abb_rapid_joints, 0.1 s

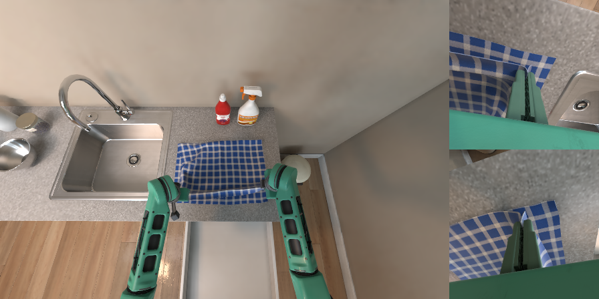R joints -7 -22 27 90 141 116 59, 365 -191 203, 1 0 -100, -100 1 -1, 2. L joints -7 -24 16 104 141 117 146, 326 197 201, 1 0 -100, 4 100 0, 2. Torso joints 606. Base. Head 0 69. Camera 256 0 973, 36 0 -93, 0 -100 0
T_ROB_R: MoveAbsJ [-7.3,-22.4,26.8,90.5,141.1,116.0,59.0], vmax, fine, tool0;
T_ROB_R: g_MoveTo 2.4;
T_ROB_L: MoveAbsJ [-6.9,-23.9,15.5,103.7,141.0,116.6,145.9], vmax, fine, tool0;
T_ROB_L: g_MoveTo 2.4;
Set_torso [606.4];
Set_base [0.0,0.0,0.0];
Set_head [-0.1,68.8];

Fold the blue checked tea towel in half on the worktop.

T_ROB_R: MoveAbsJ [-7.4,-22.6,26.5,90.5,141.3,115.4,59.4], vmax, fine, tool0;
T_ROB_R: g_MoveTo 0.0;
T_ROB_L: MoveAbsJ [-6.7,-24.1,15.3,103.6,141.3,115.9,146.0], vmax, fine, tool0;
T_ROB_L: g_MoveTo 0.0;
Set_base [0.1,0.0,0.0];
